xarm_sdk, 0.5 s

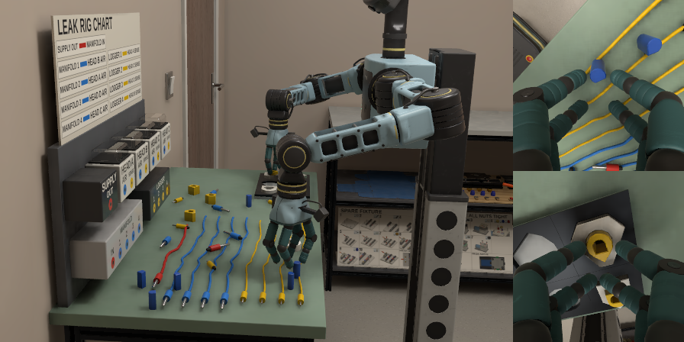R 367 -149 41, -1 -1 -100, -28 -96 2, 28, tips 19 -20 131, 19 24 131, -19 9 127, -19 -9 127. L 315 565 40, 0 -1 -100, 67 74 -1, 22, tips 19 19 131, 19 -19 131, -19 -19 131, -19 19 131. Base. Camera 307 1785 542, 6 -97 -25, -100 -7 2
right.set_servo_cartesian([367.1, -149.4, 40.9, 179.1, 0.4, -16.5])
right.set_gripper_position(211)
right.move_thumb(18.6, -19.6, 131.1)
right.move_index(18.6, 24.2, 131.4)
right.move_middle(-18.6, 8.8, 127.1)
right.move_ring(-18.6, -9.3, 126.8)
left.set_servo_cartesian([315.3, 564.8, 40.2, -179.7, 0.3, 138.0])
left.set_gripper_position(169)
left.move_thumb(18.8, 18.9, 130.9)
left.move_index(18.6, -19.4, 131.1)
left.move_middle(-18.6, -19.2, 131.2)
left.move_ring(-18.6, 19.2, 131.2)
base.move(0.0, 0.0, 0.0)

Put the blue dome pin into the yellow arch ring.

right.set_servo_cartesian([441.4, -231.3, 89.2, 180.0, 0.0, -39.1])
right.set_gripper_position(259)
right.move_thumb(18.5, -25.0, 131.1)
right.move_index(18.6, 25.7, 131.4)
right.move_middle(-18.6, 24.6, 130.9)
right.move_ring(-18.6, -23.5, 130.7)
left.set_servo_cartesian([314.4, 564.6, 37.1, -179.7, 0.3, 138.0])
left.set_gripper_position(54)
left.move_thumb(18.8, 12.7, 131.1)
left.move_index(18.6, -13.2, 130.7)
left.move_middle(-18.6, -9.9, 131.2)
left.move_ring(-18.6, 9.9, 131.2)
base.move(-0.1, -0.1, 0.0)
